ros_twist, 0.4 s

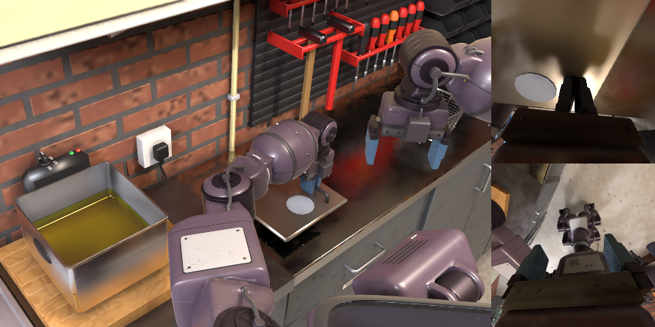R 460 0 1316, 0 0 -100, 0 -100 0, 94. L 805 103 957, 1 0 -100, 72 -70 0, 10. Camera -295 233 1848, 80 3 -60, 6 -100 4

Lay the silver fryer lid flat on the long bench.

right_twist: {linear: {x: 0.000, y: 0.000, z: 0.000}, angular: {x: 0.00, y: 0.00, z: 0.00}}
right_gripper: {position: 0.094}
left_twist: {linear: {x: 0.000, y: -0.005, z: -0.057}, angular: {x: 0.00, y: 0.00, z: 0.00}}
left_gripper: {position: 0.000}
